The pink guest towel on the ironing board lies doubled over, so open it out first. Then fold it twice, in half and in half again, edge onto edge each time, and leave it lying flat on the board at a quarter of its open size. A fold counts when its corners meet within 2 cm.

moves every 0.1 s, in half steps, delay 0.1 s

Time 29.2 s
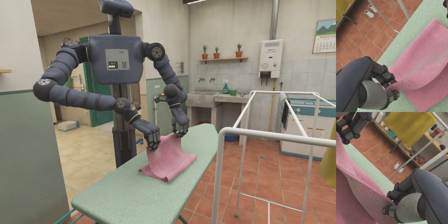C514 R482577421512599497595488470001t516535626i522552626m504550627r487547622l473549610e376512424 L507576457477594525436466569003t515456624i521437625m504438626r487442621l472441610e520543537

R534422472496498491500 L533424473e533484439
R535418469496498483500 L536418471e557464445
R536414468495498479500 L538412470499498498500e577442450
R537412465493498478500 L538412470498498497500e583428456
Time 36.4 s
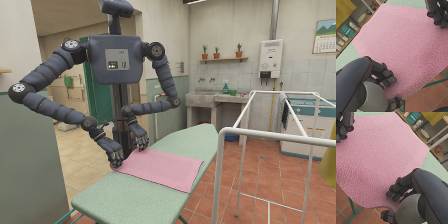C514 R431606438500600500597500476046t515516625i521577627m504578627r485578624l470579611e337520438 L451606478500600500428500569045t515481625i521421626m504422626r488424622l471420610e505550533

R487500509t500493499i500508499m501508498r502507498l503508498 L486498507r500493499l502495499
R486498507i500504499m500504499 L484498508
R486496507 L484498508
R487494506l500501500 L488496508
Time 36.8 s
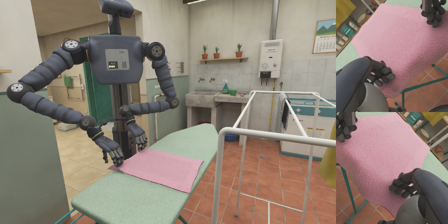C514 R428605440500600501597500476060t515509624i521584625m504584625r487584622l473586609e334519439 L448606480500600500428500569055t515488624i521418625m504417626r488417621l473415609e502551533

R492488506 L492488506
R495480503 L495478503
R502468499 L500468500
R505464497 L505464497
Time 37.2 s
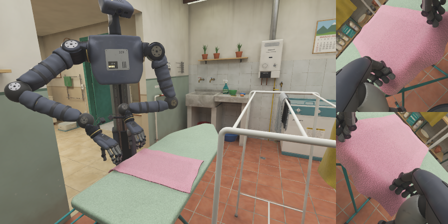C514 R427601440500600500597500476060t515509624i521584625m504584625r487585622l472587609e332517439 L447601481500600500428500569055t515488624i521418625m504417626r488417621l473415609e502551534

R505476497 L505476497
R502492499 L503492498
hold
hold
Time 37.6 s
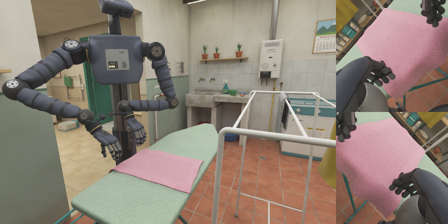C514 R428598440500600500597500476060t515509624i521584625m504584625r487585622l472587609e331516438 L448598480500600500428500569055t515488624i521418625m504417626r488417621l473415609e502551534

hold
hold
R502498496 L509496496499500498500e502500511
R502498492500498500500 L521492488e507496517
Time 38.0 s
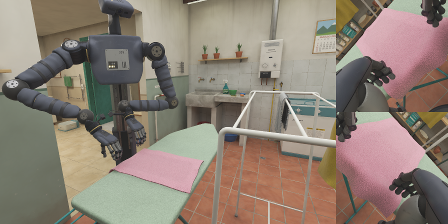C514 R428598440500600501597500476060t515509624i521584625m504584625r487585622l472587609e332516438 L449598480500600500428500569055t515488624i521418625m504417626r488417621l473415609e502551534

R504496485498494501500 L540484478495500496500e518492517
R505494479498492501500 L556480469494502494500
R509492474500492500500 L568476461496502493500
R508494473500492500500 L574474455497504495500
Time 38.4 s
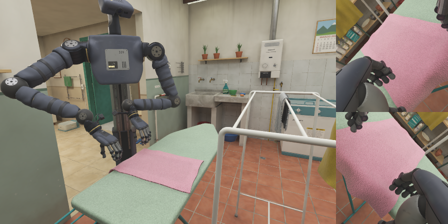C514 R429597436500600500598500481060t515509624i521584625m504584625r487585622l472587609e334512434 L460594474504600497428505570055t515488624i521418625m504417626r488417621l473415609e509549536

R505494479 L574478445500510500500
R502496489500496500500 L570482436505518504500e571468469
R501498494 L567484428512526507500e573462458
L566486422514530507500e572456456
